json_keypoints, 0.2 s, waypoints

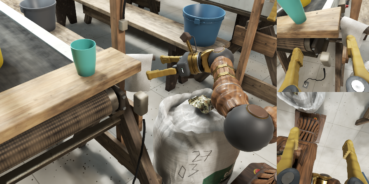R 375 -144 958, 0 0 -100, 0 -100 0, 100. L 503 400 876, 87 34 -36, 36 -93 0, 100. Camera -31 983 1344, 59 -55 -59, -68 -74 1
{"right": {"points": [374.9, -144.1, 1077.7, 374.8, -84.2, 957.6, 374.7, -204.2, 957.8]}, "left": {"points": [398.7, 359.3, 919.7, 524.6, 344.4, 876.1, 480.9, 456.0, 876.6]}}

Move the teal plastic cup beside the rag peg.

{"right": {"points": [374.9, -144.2, 1077.6, 374.9, -84.4, 957.6, 374.9, -204.4, 957.7]}, "left": {"points": [432.1, 403.6, 923.0, 561.7, 396.0, 889.4, 513.1, 505.6, 891.0]}}
